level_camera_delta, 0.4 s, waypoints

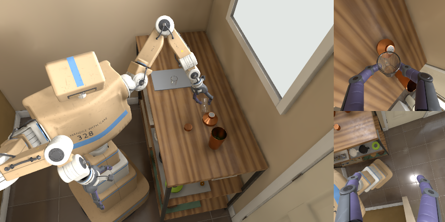R -167 966 334, 29 95 10, -8 13 -99, 126, tips 0 -74 146, 0 74 147. L 294 1133 893, 43 89 -13, 82 -45 -36, 35, tips 0 26 145, 0 -26 146. Base. Camera 2182, 6 81 59, 100 -7 0

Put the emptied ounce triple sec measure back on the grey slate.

R500500500500500500500 L470521627542471512485t500484495i500524491 B500500500
